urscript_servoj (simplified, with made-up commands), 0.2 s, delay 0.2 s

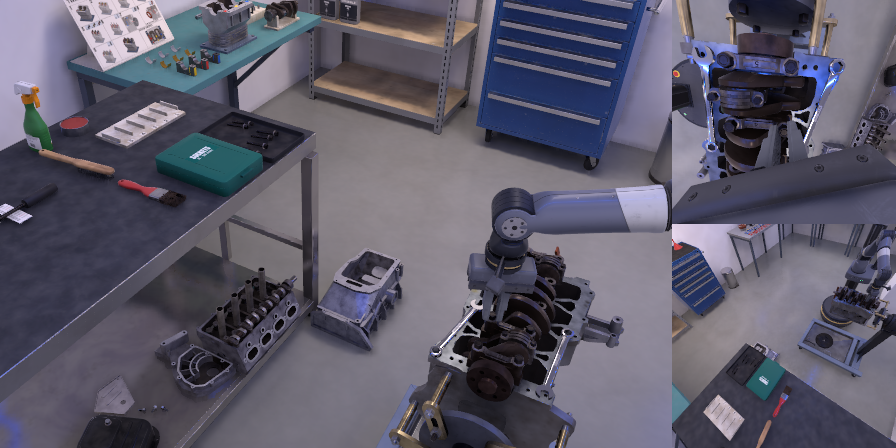R joints -18 52 48 0 80 86, 626 185 1016, 0 0 -100, 92 38 0, 13. Torso joints 530. Base. Camera 482 1103 1864, 37 -71 -60, -88 -47 2
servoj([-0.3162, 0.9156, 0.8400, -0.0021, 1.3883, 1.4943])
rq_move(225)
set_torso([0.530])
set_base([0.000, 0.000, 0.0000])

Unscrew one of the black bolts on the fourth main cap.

servoj([-0.3160, 0.9150, 0.8403, -0.0043, 1.3865, 0.6195])
rq_move(255)
set_base([0.000, 0.000, -0.0001])
